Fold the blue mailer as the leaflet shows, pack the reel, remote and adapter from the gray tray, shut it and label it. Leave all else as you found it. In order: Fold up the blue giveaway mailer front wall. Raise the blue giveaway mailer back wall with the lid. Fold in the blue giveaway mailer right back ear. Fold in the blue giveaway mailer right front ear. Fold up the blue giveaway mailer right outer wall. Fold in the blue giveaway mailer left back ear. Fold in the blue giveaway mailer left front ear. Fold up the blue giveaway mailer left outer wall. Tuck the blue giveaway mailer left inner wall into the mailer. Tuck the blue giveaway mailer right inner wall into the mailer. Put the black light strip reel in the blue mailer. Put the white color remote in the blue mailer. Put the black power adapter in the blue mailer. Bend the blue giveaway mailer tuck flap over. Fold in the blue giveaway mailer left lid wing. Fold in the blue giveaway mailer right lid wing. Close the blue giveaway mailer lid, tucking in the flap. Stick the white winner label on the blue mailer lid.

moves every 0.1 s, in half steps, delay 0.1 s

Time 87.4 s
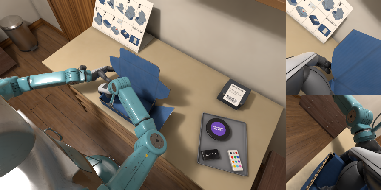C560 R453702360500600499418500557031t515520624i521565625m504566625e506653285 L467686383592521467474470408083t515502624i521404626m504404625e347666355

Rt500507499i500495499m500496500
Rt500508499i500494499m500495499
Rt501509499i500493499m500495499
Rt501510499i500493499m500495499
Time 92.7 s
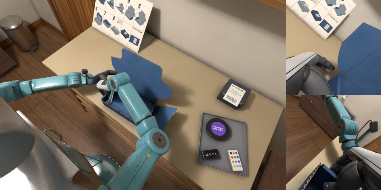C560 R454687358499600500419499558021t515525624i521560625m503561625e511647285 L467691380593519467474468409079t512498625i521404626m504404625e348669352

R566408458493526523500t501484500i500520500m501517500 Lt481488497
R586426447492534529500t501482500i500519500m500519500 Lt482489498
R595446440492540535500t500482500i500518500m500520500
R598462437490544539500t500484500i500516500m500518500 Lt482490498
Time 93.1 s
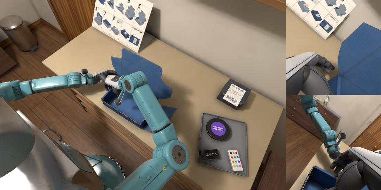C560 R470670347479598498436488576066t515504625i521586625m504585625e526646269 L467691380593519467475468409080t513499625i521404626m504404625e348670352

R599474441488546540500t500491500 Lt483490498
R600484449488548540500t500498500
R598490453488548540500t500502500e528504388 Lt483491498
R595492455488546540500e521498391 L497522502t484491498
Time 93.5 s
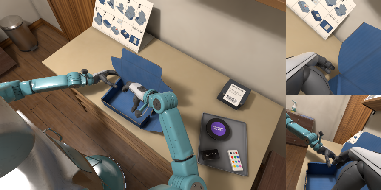C560 R489665336452588504471480594084t515496625i521596625m504596625e535648245 L467691381593519467475468409081t513500625i521404626m504404625e348669352

R593496456491546540500 Lt484492498
R597502458491548540500 Lt485492498
R607506461490548539500 Lt485492498
R615510465490546539500 Lt485492498
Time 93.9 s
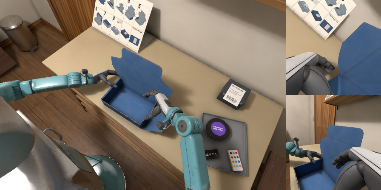C560 R510664327432571519511484598083t515497625i521596625m504596625e536647224 L467691381593519468475468409081t514500624i521404626m504404625e348669352

R618516472490544539500 Lt485493499
R622522480490544536500
R624528488490544536500 Lt486494499
R620534494490544536500e498502494
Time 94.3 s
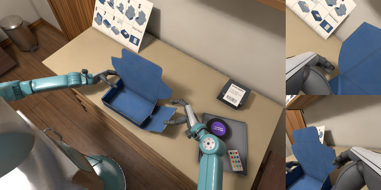C560 R535667323424553538544498590083t515497625i521596625m504596625e535647216 L467691381593519468475468409082t514501624i521404626m504404625e348669352

R599552503490544536500
R578570512491542533500
R539596523493532526500 Lt486493499
R502608532495520517500 Lt486494499
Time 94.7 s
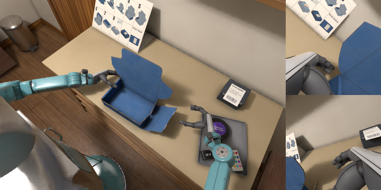C560 R552680325427537557566517573084t515497625i521596625m504596625e533652219 L467691381593519468475468409083t515502624i521404626m504404625e348670352

R470588539496508511500
R452552546495500509500 Lt486494499
R444532545493496508500
R442526543493496508500
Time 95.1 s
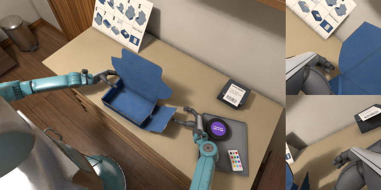C560 R544693334426534558566525571084t515497625i521596625m504596625e529659226 L467692381593519468475468409083t515502624i521404626m504404625e348670352

R447510537494496512500e502500522
R457492529492496516500 Lt486494499
R462486526491496517500
R460488527491494517500
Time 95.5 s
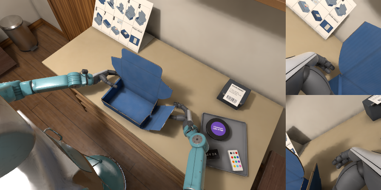C560 R534693340421528554561535571084t515497625i521596625m504596625e530659230 L467692381593519468475468409083t515502624i521404626m504404625e348670352

R458494528491490517500
R458498528492488519500
R459494525494484518500 Lt487494499
R461488518494482515500
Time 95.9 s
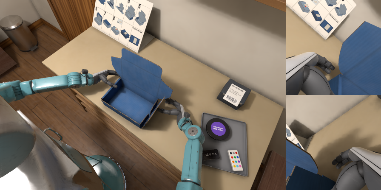C560 R523691345412519543547548574083t515497625i521596625m504596625e529659238 L467692381593519468475468409083t516502624i521404626m504404625e348670352

R468474508496486511500t500501499
R474466500498490507500
R475472504498494504500
R468486518500496503500t501499500
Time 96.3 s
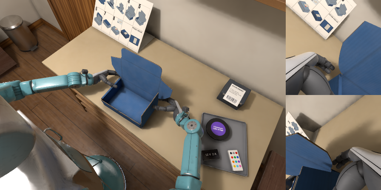C560 R518685346409515537540551576082t514499624i521596625m504596625e530658240 L467692381593519468475468409083t516502624i521404626m504404625e348670352

R463500524501498504500
R463508524 Lt486495500
R464522519501502502500
R467534513t501501501
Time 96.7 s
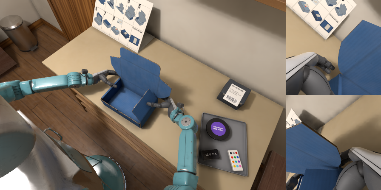C560 R511686350408513537538551577085t515496624i521596625m504596625e528660243 L467692381593519467475468409084t516503625i521404626m504404625e348669352

R478536505501508492500
R489534496500514477500t499502501e509494473 Lt486493499
R496526488499518467500e521478463
R499518486499516467500t497502500e524472466
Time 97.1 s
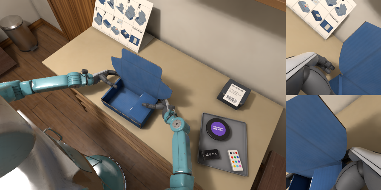C560 R508693349415527545553544573083t519498625i521596625m504596625e529659239 L467692381593519468475468409084t516503625i521404626m504404625e348670352

R500510490501510479500t496501500e515480480 Lt486493499
R500506497t495501500
Rt494500499
Rt493499499
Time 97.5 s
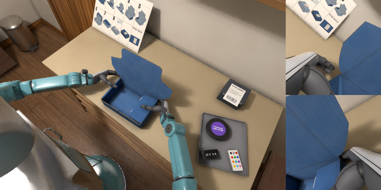C560 R508694349418532548558540571082t518499625i521596625m504596625e531656236 L467692381593519468475468409083t516503624i521404626m504404625e348669352

Rt493499499
Rt493499499
Rt493499499 Lt490494500i500501500m500502501
L497498502t497492500i500507500m500506500
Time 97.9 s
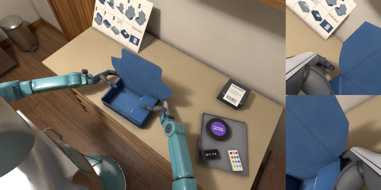C560 R508694349418532548558540571082t517499624i521596625m504596625e531656236 L467692381593519468475468409083t516503624i521404626m504405625e348670352

Rt493498500 L497476505504502502500t498489500i500510500m500505500
Rt493498500 L498472504i500504500m500505500e491482517
Rt493499500 L497482500t500496500i500504500m500505500e493486511
L465484479504504499500t501500500i500501500m500501500e461486493
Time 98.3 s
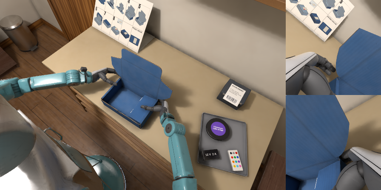C560 R508694349418532548558540571084t515497625i521596625m504596625e531657236 L466688381592521467474469408066t515493625i521412626m504412625e347667354

L425474455507506499500t501496500i500505500m500502500e419470478
L425458447518518501500t500501500i500499500m499500500e417438502
L457442455531534503500t500497500i500502500m500502500e447406540
Rt495501499 L485444468536542507500t500501500i500499500e480396562
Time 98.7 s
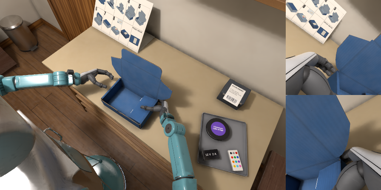C560 R508694349418532548558540571085t514496624i521596625m504596625e531657236 L453678371585529456459484410062t515491625i521415626m504413625e332655355

L500452477535542505500e502406560
L508462481534538504500
Rt496502500 L510470484531534503500
Rt496503500 L513476484527530504500e526430543
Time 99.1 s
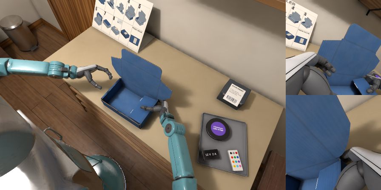C560 R508694349418532548558540571085t514496624i521596625m504596625e531656236 L454671366571544444437502422063t515492625i521414626m504414625e334638367

Rt497503500 L514480486527528504500e530438535
L518486483527530504500e530458528
L521490481529532505500e528494516
L526492474532534505500
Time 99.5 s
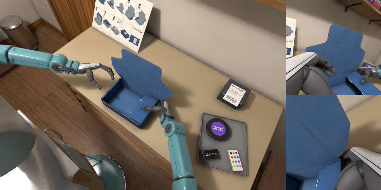C560 R508694349418532548558540571084t514497624i521596625m504596625e531657236 L457669362556557441422514439063t515492625i521414626m504414625e340630372

Rt497503500 L533494468535540505500
Rt498503501 L543496464541544506500
Rt498503501 L549498459543546506500
Rt498504501 L553498455543546506500
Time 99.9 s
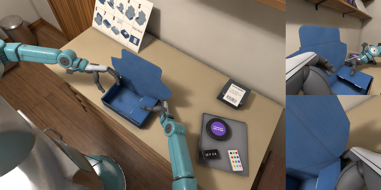C560 R508694349418532548558540571084t515497624i521596625m504596625e531657236 L464669355538574444408522468063t515492625i521414626m504414625e352632376

L555500451542548508500
L558502448543548506500e602486516
L562502446542546505500e610480510
L565504443542546505500e617476502
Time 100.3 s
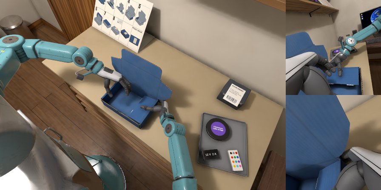C560 R508694349418532548557540571084t515497625i521596625m504596625e531656236 L476670345517591461403522509063t515492625i521414626m504414625e374630380

Rt498504500 L568512438543546506500
L571520435543546506500
L574538433543546506500
L574552436541542506500
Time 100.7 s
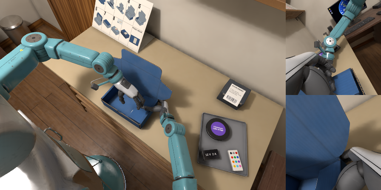C560 R508694349418532548557540571083t515497624i521596625m504596625e531657236 L490675333503599488412508546063t515492625i521414626m504414625e401626375

Rt498504500 L549552459525526503500
L519546485510510500500
L501542502e502516496
L498542501
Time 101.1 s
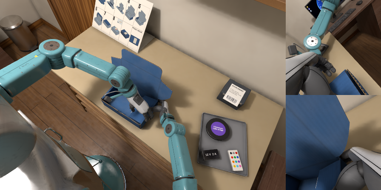C560 R508694349418532548557540571083t516498624i521596625m504596625e531657236 L496685328500600500418500557063t515492625i521414626m504414625e412629369

Rt497503501 L504534499
L506526495
L506520495
L506520495
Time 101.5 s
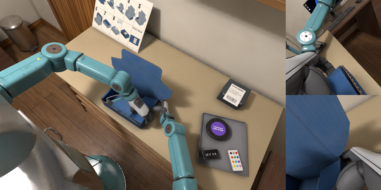C560 R508694349418533548557540571082t514499625i521596625m504596625e531657236 L498691327501600500418501557064t515493624i521414626m504414625e413632368

L509520495t500499500
Rt499501500 L508520497
Rt499500500 L504514499t500498500
hold
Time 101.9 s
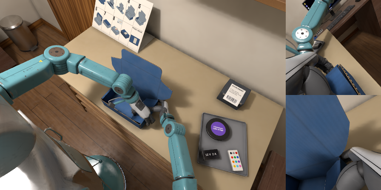C560 R508694349418533548558540571081t514500625i521596625m504596625e531657236 L499694326500600500418500557064t515493624i521414626m504414625e414634367

Lt500498500
Rt500500499
Lt500499500i500502500m500503500
Rt500499499 L503506500t501500500i500507500m500508500
R502500499501502502500 L503510498t500501500i500511500m500512500
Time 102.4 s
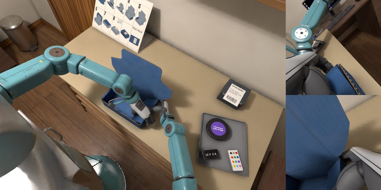C560 R508694349418533548558540571081t514499624i521596625m504596625e531657236 L499694326500600500418501557062t515492624i521415626m504416625e414634367

R513492494506512501500t500498500 L505514496i500511500m500512500
R524482488511522501500 L505514496i500512500m500512500
R527478486516526500500 L505514496t500499500i500510500
R524478488517526502500 L503514495t500494500i500500499m500498499
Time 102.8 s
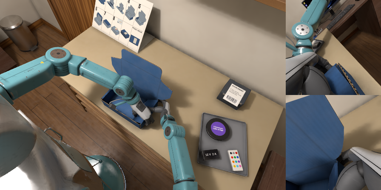C560 R513691347425529560567536566084t514497624i521596625m504596625e532656231 L500697326501600500418501557047t515493624i521432626m504432625e415636365

R525478490517526502500 L502514496t500491500i500498499m500496499
R527480492515526503500t501500500 L503514498
R519488495510518503500 L505514496t501491500i500504500m500503500
L505512496
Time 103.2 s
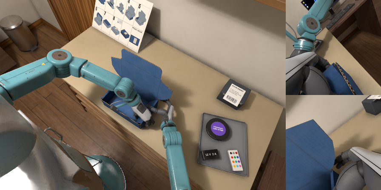C560 R518687346436521574576531558084t515497624i521596625m504596625e526663224 L500699325500600500418501557043t515487624i521430625m504428624e416637364

L503508498t501494500i500504500m500504500
Lt500494499i500505499m500504500
Lt500493499i500505499m500504500
Li500506499m500504500
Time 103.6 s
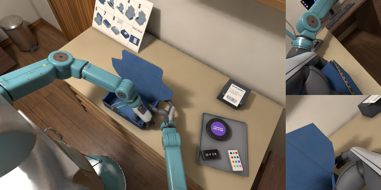C560 R518687346437521575577530557084t515497624i521596625m504596625e526664224 L501701325501600500418501557033t515481624i521434625m504433625e416638364

Lt500494499i500506499
Lt500494499m500503499
Lt500494499i500505499m500503499
Lt501494500
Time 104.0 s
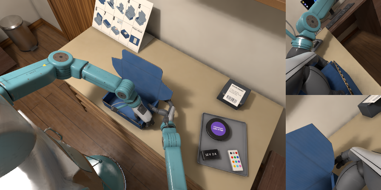C560 R518687346437521575577531557084t515497624i521596625m504596625e526664224 L501701325501600500418501557028t515479624i521437625m504436624e416638364

R499500498
Lt501494500i500504500m500503500
Lt500494499i500504499m500503500
Lt500494499i500505499m500504500
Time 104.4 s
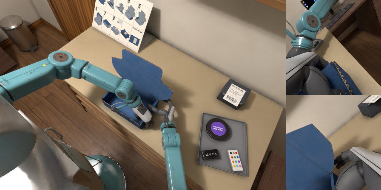C560 R518687346437521575577530557084t515497624i521596625m504596625e526664224 L501701325501600500418501557023t515477624i521439625m504438625e416638364

Lt501484496i499511497m500506498
Lt502481495i499512496m500507497
Lt502479495i499513496m500508498
Lt502479494i500513495
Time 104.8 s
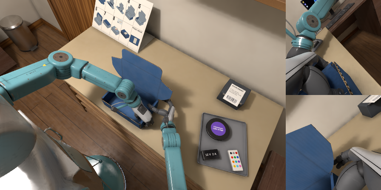C560 R518687346437521575577530557084t515497624i521596625m504596625e526664224 L501701325501600500418501557019t515475624i521441625m504440625e416638364

Lt502478494i499514495m500508497
Lt502477493i499515494m501509496
Lt502477493i499515494m501509496
Lt503477493i500516495m501509497
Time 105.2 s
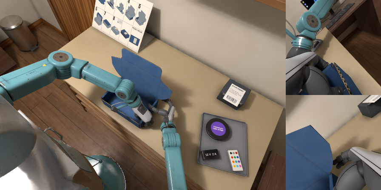C560 R518687346437521575577530557084t515497624i521596625m504596625e526664224 L501701325501600500418501557004t515466622i521447623m505446623e416638364

Lt503478492i499515494m500509497
Lt502480493i499515494
Lt502477491i499516493m500509497
Lt503475491i498517493
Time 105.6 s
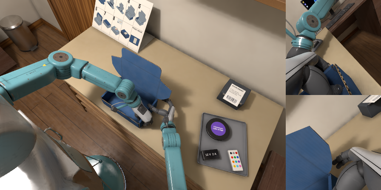C560 R518687346437521575577530557084t515497624i521596625m504596625e526664224 L501701325501600500418501557004t515467623i522449624m504448624e416638364

Lt503473489i498518492m500510496
R497506502500502500500 Lt504472489
R493518501500506500500 Lt503478492i500514494m501508496
R493526501500506500500 Lt502483494i500511495m502506497
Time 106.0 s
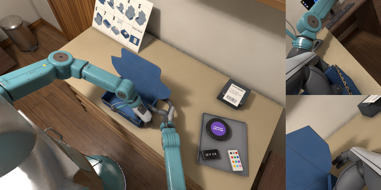C560 R517689346438521576578531555084t515497624i521596625m504596625e524666224 L501701325501600500418501557004t515467624i522449625m503448624e416638364

R497526500 Lt501486496i498509497m501505498
R500522500 Lt500488496i496507497m500504498
R499524498 L500502500t500489497i498506497
R499528498t496502501 Lt500490497i500505497
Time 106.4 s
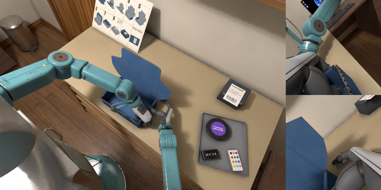C560 R517692346439520577578531554085t521495624i521596625m504596625e522668224 L501701324501600500418501557005t515469624i520449625m504448625e416638364

R499532498t492503501 L501504502t500491498i500504499m500503499
R499534498t489505501 Lt501492498
R499536498t484508501 Li500503499
R499536498t481509501
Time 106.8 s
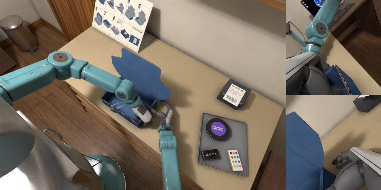C560 R517695346439519577578532554090t530491623i521596625m504596625e522668225 L501701324501600500418501557006t515469624i521449625m504449625e416638364

Rt478511502 Lt500492498
Rt475514502
Rt473515502
Rt471517502 L501502504
